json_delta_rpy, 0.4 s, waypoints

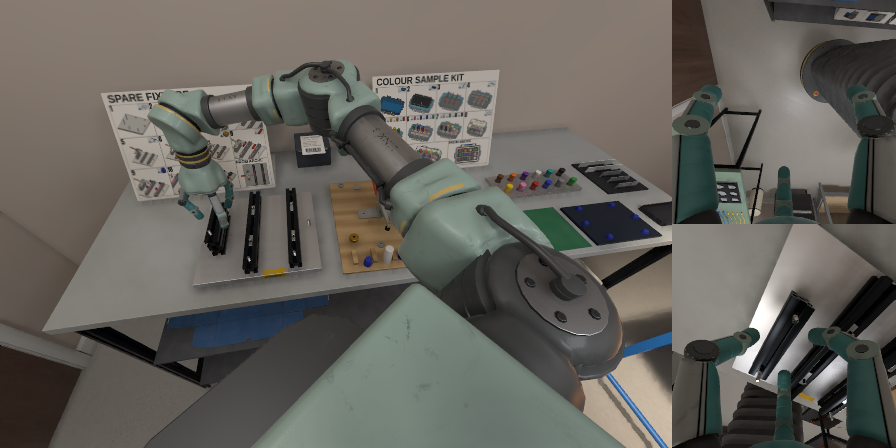R 599 -128 95, 1 7 -100, -57 -82 -6, 63, tips 0 -40 147, 34 20 146, -34 20 147. L 307 334 323, 0 0 -100, 0 -100 0, 142, tips 0 82 147, 71 -41 147, -71 -41 147. Base. Head -43 49. Camera 83 -52 551, 48 -45 -75, -68 -74 0

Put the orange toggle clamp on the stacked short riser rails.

{"right": {"position": {"x": -30.9, "y": -48.9, "z": 21.8}, "rotation": {"roll": -0.8, "pitch": -0.1, "yaw": 0.0}, "grip": 0.39, "thumb": {"thumb_x": 0.0, "thumb_y": 5.5, "thumb_z": -1.0}, "index": {"index_x": -3.5, "index_y": -2.0, "index_z": 0.0}, "middle": {"middle_x": 3.5, "middle_y": -2.5, "middle_z": 0.0}}, "left": {"position": {"x": 0.0, "y": 0.2, "z": 0.0}, "rotation": {"roll": 0.1, "pitch": -0.1, "yaw": 0.0}}, "base": {"forward": 0.0, "left": 0.1, "turn_left": 0.0}}
